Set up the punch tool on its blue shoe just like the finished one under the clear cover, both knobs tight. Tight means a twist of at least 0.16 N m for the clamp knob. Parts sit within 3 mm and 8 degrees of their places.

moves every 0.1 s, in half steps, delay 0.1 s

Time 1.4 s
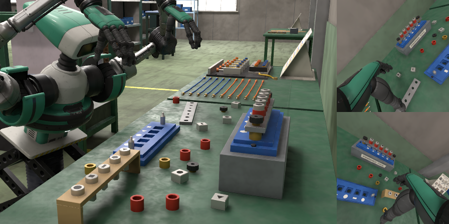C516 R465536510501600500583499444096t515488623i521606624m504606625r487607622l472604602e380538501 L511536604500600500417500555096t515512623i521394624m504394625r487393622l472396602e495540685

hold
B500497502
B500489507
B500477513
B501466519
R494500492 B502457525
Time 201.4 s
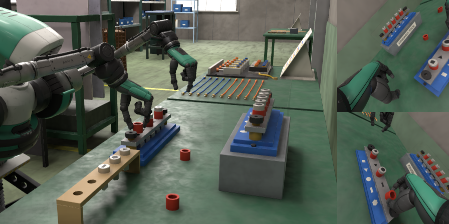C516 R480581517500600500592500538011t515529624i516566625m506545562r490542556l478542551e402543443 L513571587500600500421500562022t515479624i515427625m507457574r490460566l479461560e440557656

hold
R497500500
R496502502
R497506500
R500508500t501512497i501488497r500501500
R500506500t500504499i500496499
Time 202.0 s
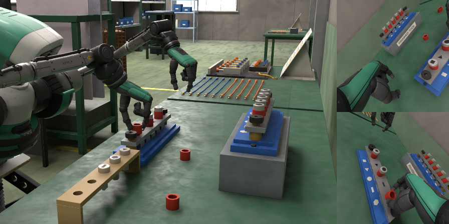C516 R479583517500600500592500538011t515529624i516566625m506545562r490542556l478542551e402543442 L513571587500600500421500562022t515479624i515427625m507457574r490460566l479461560e440557656

Rt500499500i500501500r500499500
R500500500t500499500i501501500r500499500
Rt500498500i501502500
R500496500t500498500i500502500
R500492500t500496500i500504500
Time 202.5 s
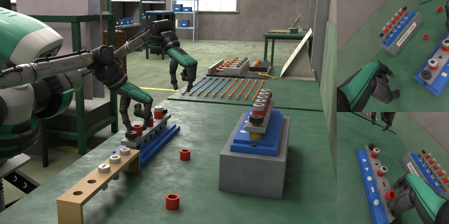C516 R479583517500600500592500538015t515527624i516569625m506545562r490542556l478542551e402543442 L513571587500600500421500562022t515479624i515427625m507457574r490460566l479461560e440557656

R500480500t500496500i500503500m500499502r500500502l500499501
R497468497t500496500i500502500m500499507r500500504l500498503
R494464485500498500500m500499508r500499503l501498506
R494466464t500498500m500499507r500499506l500499504e479500485
R490478434500494500500i499501500m500500505e465512470
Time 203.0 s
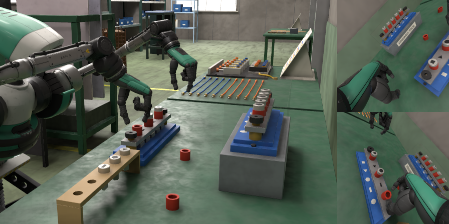C516 R479577515500600500592500539021t515522624i516572625m506544569r490541560l478540555e401543442 L513571587500600500421500562022t515479624i515427625m507457574r490460566l479461560e440557656

R485488409500490500500m500500504r500499504l500500502e451528456
R481500398500490503500r500500502e446534455
R482502397500490503500r500500502
R482504397500490500500l500500501
R481504398500490500500
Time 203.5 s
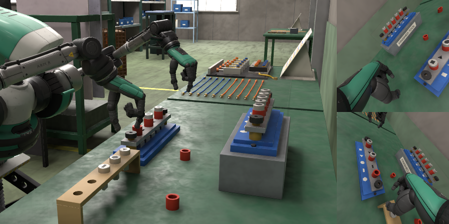C516 R475575490500600500589500546022t515521624i515573625m506543574r490540565l478540558e389549432 L513571587500600500421500562022t515479624i515427625m507457574r490460566l479461560e440557656

R482504404499492502500l501500501
R485504412499492502500e466522485
R490506431499492502500e472514490
R493508452l500499501e481506495
R496514476e488508495
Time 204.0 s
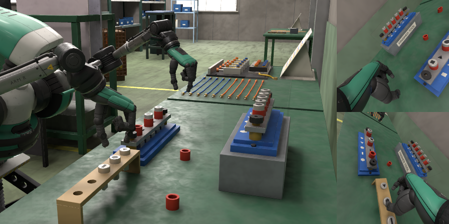C516 R471577467500600500585500553022t515521624i515573625m506543574r490540566l479540559e378557426 L513571587500600500421500562022t515479624i515427625m507457574r490460566l479461560e440557656

R498514493
R497510500500500500500
hold
hold
hold
R502510501t500502500i500498500
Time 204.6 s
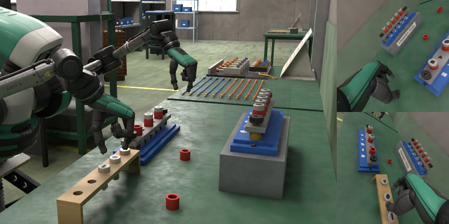C516 R470579465499600500585500553022t515521624i515573625m506543574r490540566l479539560e377558426 L513571587500600500421500562022t515479624i515427625m507457574r490460566l479461560e440557656

R500522500t501506499i501493499m500500498r500500499l500501498
R500528500500498500500t500504500i500495500m500500501r499500500l500501500
R500524500t500503500i500496500m500500501
R500516500t500501501i500497501r500500501l500500501
R500508500t500502501i500496500
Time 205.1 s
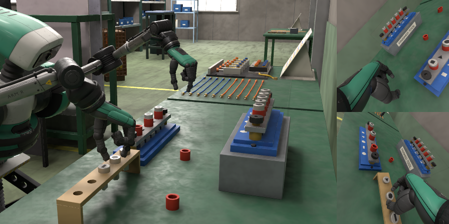C516 R471584465499600500584501554015t515525624i515568625m506543574r490540566l478540559e376560425 L513571587500600500421500562022t515479624i515427625m507457574r490460566l479461560e440557656

Rt500503500i500495500
R498502499500500500500t500501500i500498500
Rt501506498i501493498m500500499r500500499l501500499
R498500499t501512497i502487496m500500497r500500497l501500497
R498488499t501517495i502483494
R499468502m500500497r500500497
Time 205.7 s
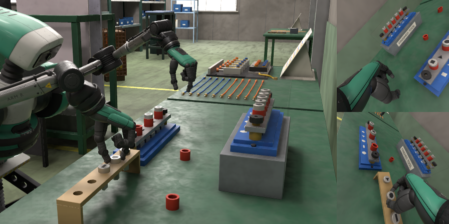C516 R471585465500600500584500554011t515528624i516564625m506543573r490540565l479539559e376561425 L513571587500600500421500562022t515479624i515427625m507457574r490460566l479461560e440557656

R499442502m500500497r500500497l500500498
R500428503m500500497l501500498
R503436513m500500497r500500497l501501498e518468513
R506450531m500500497r500500497l500501498
R511464559
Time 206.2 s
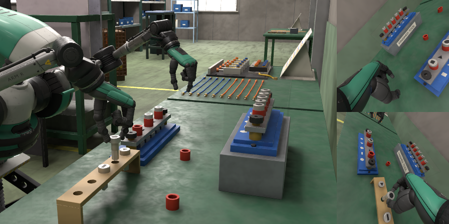C516 R471572466500600500584500554010t515528624i515563625m506544569r490540561l479540555e379556427 L513571587500600500421500562022t515479624i515427625m507457574r490460566l479461560e440557656

R515476585m500500497r500501497l500500498
R516486599
R518492603m500500497l500501498e544468529
R518496603e543464533
R517496601m500501498r499501499
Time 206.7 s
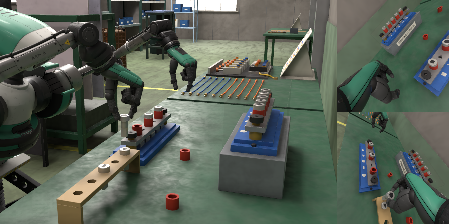C516 R475566488499600500584501554010t515528624i515563625m507544565r491541557l479541552e389548433 L513571587500600500421500562022t515479624i515427625m507457574r490460566l479461560e440557656

R516496597
R515496591
R512498576r500502499e531478534
R509502555e521480528
R504506529e510492513
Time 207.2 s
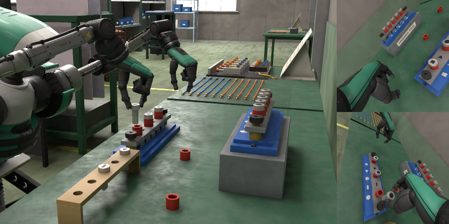C516 R479566513499600500584501554011t515528624i515563625m507545563r490542556l478542551e401541443 L514571587500600500421500562022t515479624i515427625m507457574r490460566l479461560e440557656

R499510510
hold
hold
hold
hold
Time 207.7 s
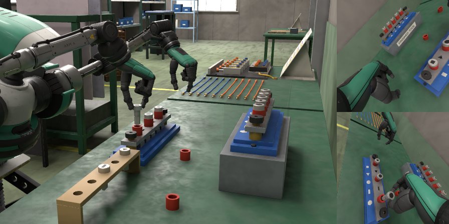C516 R480567517500600500584500554011t515528624i515563625m507545563r490543556l478542551e402540445 L513571587500600500421500562022t515479624i515427625m507457574r490460566l479461560e440558656

R499500502
R500504503500498500500
R500506503500496500500
R499506502
R498506499
R498508499
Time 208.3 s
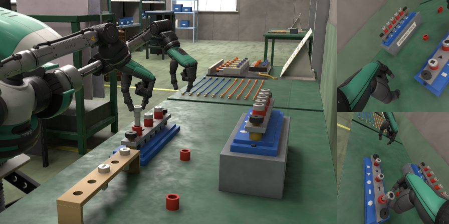C516 R480569517500600500583500555011t515528624i515563625m507545563r490543556l478542551e403541445 L514571587500600500421500562022t515479624i515427625m507457574r490460566l479461560e440558656

R500508500
R500508500
R500508500
R498508499
R497508500
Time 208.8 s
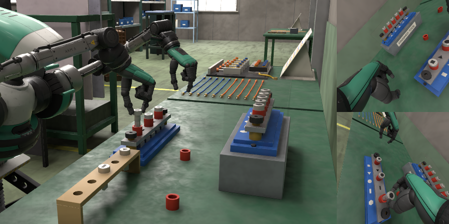C516 R480571517500600500583500555011t515528624i515563625m507545563r490543556l478542551e403542444 L513571587500600500421500562022t515479624i515427625m507457574r490460566l479461560e440558656

R497508500
R500508500
R500508500
R498508499
R498506499
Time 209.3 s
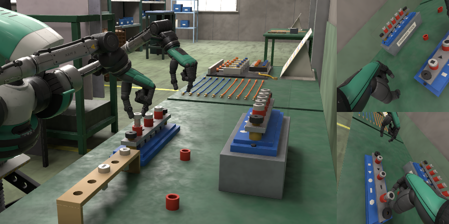C516 R480574517500600500583500555011t515528624i515563625m507545563r490543556l478542551e403543443 L513571587500600500421500562022t515479624i515427625m507457574r490460566l479461560e440558656

R498506499
R500506500
R499504502
R499504502
hold
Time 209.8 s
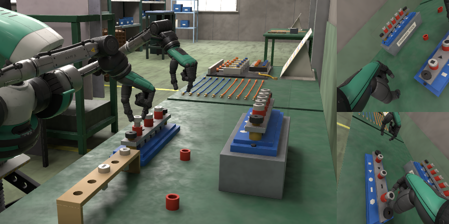C516 R480576517500600500583500555011t515528624i515563625m507545563r490543556l478542551e403544443 L513571587500600500421500562022t515479624i515427625m507457574r490460566l479461560e440558656

R498504499
R500504500
R500506500
R499508502
R497508500
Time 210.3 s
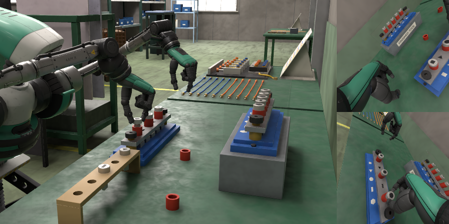C516 R480577517500600500583500555011t515528624i515563625m507545563r490543556l478542551e403544442 L513571587500600500421500562022t515479624i515427625m507457574r490460566l479461560e440558656

R498508499
R500508500
R500506500
hold
hold
Rt500508498i501492498 L500502487
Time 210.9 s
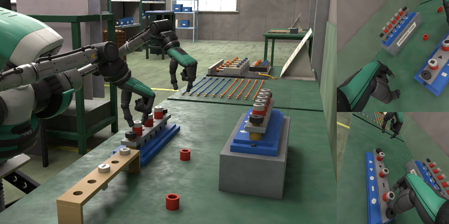C516 R480579517500600500583500555011t515528624i515563625m507545563r490543556l478542551e403545442 L513571587500600500421500562022t515479624i515427625m507457574r490460566l479461560e440558656

R499500502t500499500i500499500 L500506469t500503500i500497500
Ri500501500 L499512442
R500498500t500499500i500502500 L499516421t500502500i500498500e528482466
R500488500t500499500i500502500 L497520407e530474458
R500476497t500498500i500503500 L497520404
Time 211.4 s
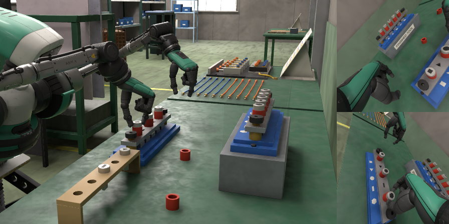C516 R480579517500600500583500555014t515526624i515565625m507545563r490543556l478542551e403545442 L514573575500600500421500562026t515482624i515425625m507457574r490460566l479461560e444555651

R503476487t500494500i500506500m500499504r500498504l500499502 L497520404500500500500
R509482474498502499500t500498500i500503500m500498507r500499503l500498505e488492495 L498520402
R515496448500504500500t500494500i500507500m500498508r500498507l500499504 L498520402
R521506421500506500500m500500506r500500504 L498520402
R526516407500508500500m500501505r500500504l501500502 L498522402
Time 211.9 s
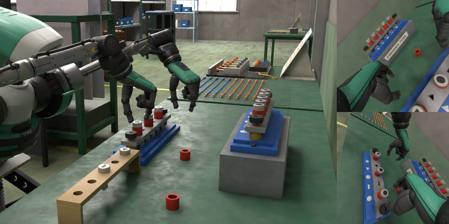C516 R482575511500600500584500554020t515522624i515571625m507543569r490542560l478540555e401544441 L513579549500600500421500562026t515482624i515425625m507457574r490460566l479461560e454550636

R528516404500508500500r500500502 L498520402e526486422
R530516405500506500500r500500502l500500502e483520480 L500520403e521488419
R527516405498506499500l500500502e484516484 L499518405e518494419
R527514405498508499500r500500502e487518487 L498518412e515496423
R528518404500508500500r500499501e493518489 L499518421
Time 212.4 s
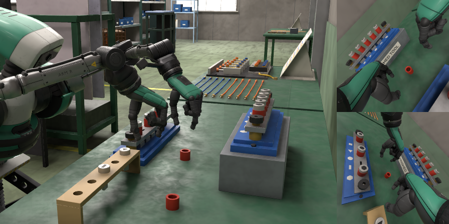C516 R489579486500600500587500549026t515518624i515575625m507544574r490541564l478540558e396551435 L513585522500600500421500562026t515482624i515425625m507457574r490460566l479461560e460547615

R530516405500506500500r500499501 L500514438
R527516405498506499500l500499501 L499516457500500500500
R527514405498508499500 L498516480
R529514407498508499500 L498514493
R525516414498506499500l501500500 L500510500
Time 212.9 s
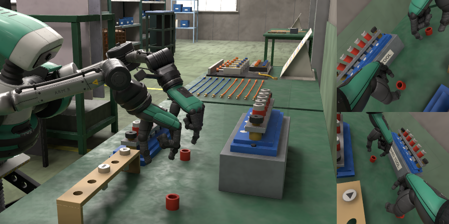C516 R497584459500600500591500543026t515518624i515575625m507544574r490540566l478539559e396556433 L513589508500600501421499562026t515482624i515425625m507457574r490460566l479461560e462548602

R523514423498506499500e513506506
R517512439e512500507
R513510459500504500500
R507514480
R502516494 L499498502
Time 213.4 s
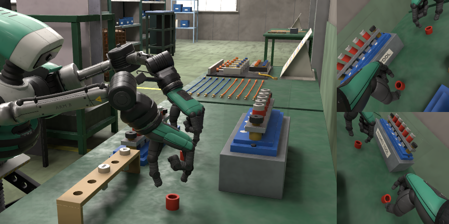C516 R503588441500600500592500538026t515518624i515575625m507544574r490540566l479539559e400558435 L513591508500600500421500562026t515482624i515425625m507457574r490460566l479461560e462549602

R498510499
hold
R499498502
hold
L500502500t500498500i500502500
L500514500t500495500i500504500l500500499
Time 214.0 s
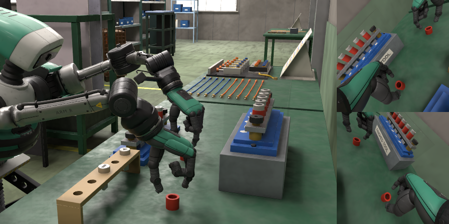C516 R503590440500600500593500538026t515518624i515575625m507544574r490540566l479539559e400559434 L513591508500600500421500562026t515482624i515425625m507457574r490460566l479461560e462549602

L499528502500498500500t500498500i500502500
L499532502t500494500i500506500
L499528502t500496500
L499520502l500500501
L500512500t500497500i500505500
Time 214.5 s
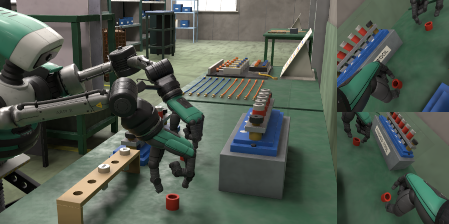C516 R503590440500600500593500538026t515518624i515575625m507544574r490540566l479539559e400559434 L513597508500600500421500561017t515476624i515431625m507457574r490460566l479461559e463551603

Lt500497500i500505500
Lt500496500
Li500504499l500500499
L499496502t501490498i501510497m500500498r500500497l501499498
L499484502t502484496i503516495m500500497l501500497
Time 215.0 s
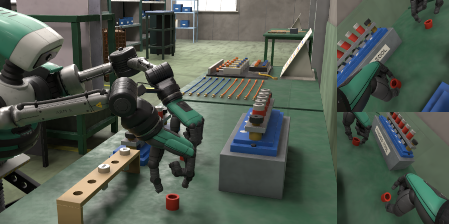C516 R503590440500600500593500538026t515518624i515575625m507544574r490540566l479539559e400559434 L513599508500600500421500561013t515474625i515434626m507457574r490460566l478461560e464552603

L498466499498500499500t502485496i503514496m500500497r500500497l501499497
L498444499t501484495i502515495m500500497r500500497e492478494
L495432506m500500497r500500497l501500498e487468500
L484430526500504500500i502516495m500500497r500500497l500500498
L473440551502506501500
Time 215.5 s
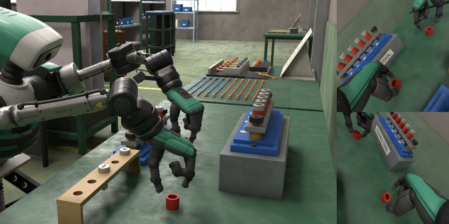C516 R503590440500600500593500538026t515518624i515575625m507544574r490540566l479539559e400559434 L513588508501600500421501561011t515472624i515435625m507457570r490460562l479460556e462548603

L461450572500508500500t502483495i503517495m500500497r500500497l500500498
L452460585500510500500
L449468593500512500500m500500497r500499497l500499498
L449472593502512501500e470504595
L450478591502512501500m500499498l500499498e465506588
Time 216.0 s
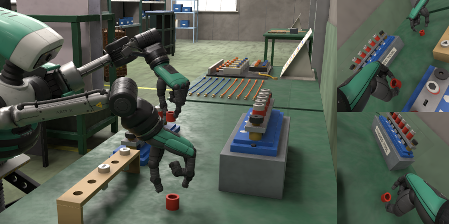C516 R503590440500600500593500538026t515518624i515575625m507544574r490540566l479539559e400559434 L502575527501600499426501567011t515472624i516435625m507457566r490460558l479460553e457545623

L451482584502512501500
L459496570502510501500t501484496i502516495m500499498r499499499l500499499
L472512552502506501500
L484532528
L494546510500502503500t501485496r500498499
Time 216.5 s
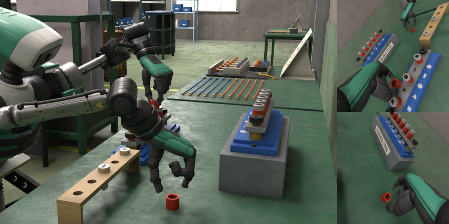C516 R503590440500600500593500538026t515518624i515575625m507544574r490540566l479539559e400559434 L491573547501600500432501573012t515472624i515435625m507455563r490458556l478458551e449549643

L499542502i502515496
L500528500502500501500t501486496i502514496r500499500
L497514500
Lt501487497i502513496
Lt501488497
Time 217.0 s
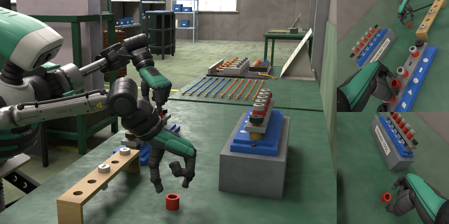C516 R503590440500600500593500538026t515518624i515575625m507544574r490540566l479539559e400559434 L490582548500600500433500574012t515472624i515435625m507455563r490457556l478458551e449553645

hold
Li502512497
hold
R500506500t500501500 L503500500
R500520500t501506500i501495500m500500499r500500499l500500499 L504504498
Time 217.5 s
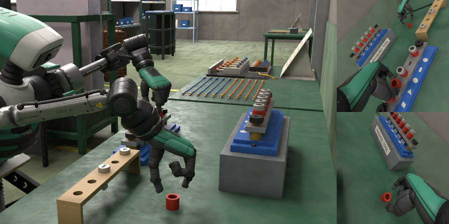C516 R503590440500600500593500538026t515518624i515575625m507544574r490540566l479539559e400559434 L490582548500600500433500574012t515473624i515435626m507455563r490457556l478458551e449553645

R500530500t500502500i500499500m499500500r500500501l500500501 L504508498t500488497
R497530500t500506500i500494500 L501510498
R497522500t500508500i500491500m500500501r500500501l500500501 L500508500t500494499i500506499
R500512500t500504499i500495499m501500500r500500499l500500499 L499504502t501500500i500501500
R500506500t500499500i499500500m500500501r500500499 Lt500501500i500499500
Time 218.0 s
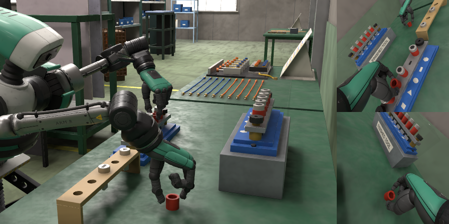C516 R503597440500600500593500538017t515525624i515569625m506543574r490540567l479539560e399562433 L491584548500600500433500574013t515473624i515435626m507455563r490457556l478458551e449554645

Rt500502500i500497500 Lt501502500i501499500
Rt501509498i501490498m500500498r500500498l500500498 Lt500502500i500498500
Rt501516497i502484496m500500497r500500497l501500497 L498496499t500503500i500497500e496492502
R499494502t501516496i502484495m500500497 L498486499t500505500i500494500m500501504r500501504l500501503
R499482502m500500497r500500497l501501497 L500476500t500504500m500502507
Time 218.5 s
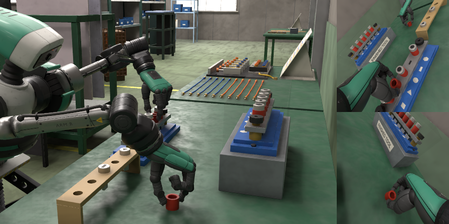C516 R503598440500600500593500538012t515527624i515565625m506543572r490540564l479539558e399562433 L491584548500600500433500574017t515476624i515432626m507455563r490457556l478458551e449553645

R497472513t501516495i502484495m500500497r500500497 L503468503498502499500m499501509r500502507l501502506
R492470538m500500497l500500498 L508460506500504500500l500501503
R484470562t502516496m500500497r500500497l500500498 L521458518500508500500i499500499m500499505r500499503l500500503
R482468581e486474498 L540464531500516500500m500500502r500500502l500500502
R478464591m500500497r500501497l500501498 L549474538500518500500m500500502r500500502
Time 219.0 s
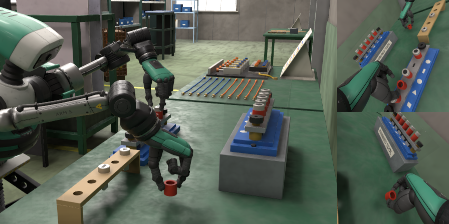C516 R501592447500600500593500538011t515528624i515565625m506544568r490540560l479540554e398560433 L493575549500600500435500576023t515479624i515427626m506457572r490459563l478460557e449551644

R478462599 L546482536498518499500r500501502
R477466596499500502500m500500497 L537488528498514499500l501500501
R479464594m500501498r499501499l500501499 L524492518500510500500
R477464596e507468516 L514496509
R476464597e510468519 Ll500501501
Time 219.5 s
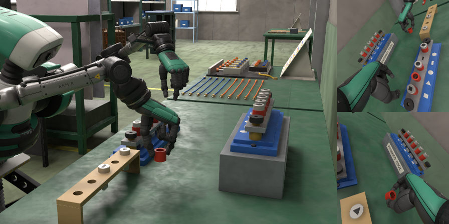C516 R496582473500600499593500538011t515528624i515565625m507544564r490541557l479541552e397553434 L504571558500600500447500584023t515480624i515427625m506457574r490459565l479460559e449553645

R477464596t501516495m500501499r500501499e513470522
R480462595e517466527
R477466596e520468529
R476466597e520468532
R478472599e520468535
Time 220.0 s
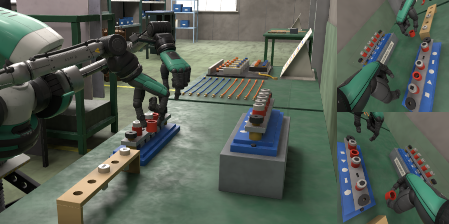C516 R489573499500600499593500538012t515528624i515565625m507545563r490542556l478541551e401544441 L505571558500600500447500585023t515480624i515427625m506457574r490459566l478461560e450554644

R478482599e522468539
R480496590e520472538
R483514577
R488534555
R491550529
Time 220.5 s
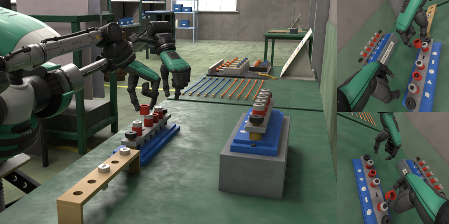C516 R484570523500600499593500538012t515528624i515565625m507545563r490542556l478541551e406536451 L505571558500600500447500585023t515480624i515427625m506457574r490459566l478461560e450553644

R495550512
R499536502
R500520500
hold
hold
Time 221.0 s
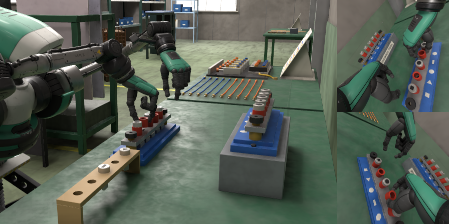C516 R483581527500600500593500538012t515528624i515565625m507545563r490542556l478541551e408539451 L505571558500600500447500585023t515480624i515427625m506457574r490459566l478461560e450554644

hold
R499504502
R499508502
R499510502
R499508502t500512497i502488497
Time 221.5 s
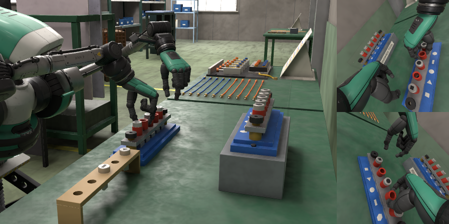C516 R483582528500600500593500538012t515528624i515565625m507545563r490542556l478541551e409539451 L505571558500600500447500585023t515480624i515427625m506457574r490459566l478461560e450554644

Rt500504499i501496499
R498502499t500499500i500501500
Rt500499500i500501500
R500500500t501498500i500501500
R500498500t500498500i500502500e496490505
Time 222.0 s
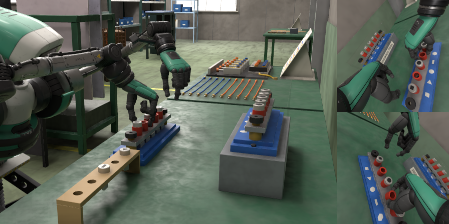C516 R483583528500600500593500538015t515526624i515567625m507545563r490542556l478541551e409540450 L505571558500600500447500585023t515480624i515427625m506457574r490459566l478461560e450553644

R499492502t500495500i500505500m500499502r500499501l500499501e496490505
R499478502m500499505r500497503l500499504
R498466499m500500506r500498506l500499503
R497456485m500500506l501499506
R494452466m500500506r500500503 L497498497
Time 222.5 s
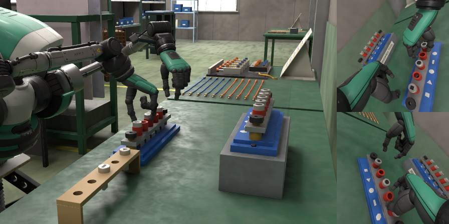C516 R483578527500600500592500538022t515522624i515572625m507545568r490540560l478540554e408538451 L505571558500600500447500585023t515480624i515427625m506457574r490459566l478461560e450554644

R487460437m500499505r500500502l501499504 L493500486
R484470413r500500502l500500502e453512453 L487500468e505488488
R480484402r500500502e446518449 L479504441e512482473
R480492400r500500502l500500501e446526449 L469504419e519480459
R481500398r500500502e448532454 L465508408e523480451
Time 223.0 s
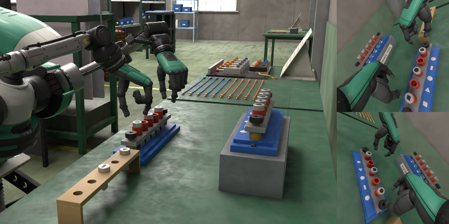C516 R479570507500600500593500538022t515521624i515573625m507544574r490540564l478539559e398540442 L501571549500600500447500585023t515480624i515427625m506457574r490459566l478461560e451551641

R480500400e447532458 L463506404e522476443
R478500401e448532462 L462506403e520478436
R480498400500500500500e450532469 L463506404e518476432
R481500398e452530473 L464506402e515480429
R481500401 L464506402e512480424
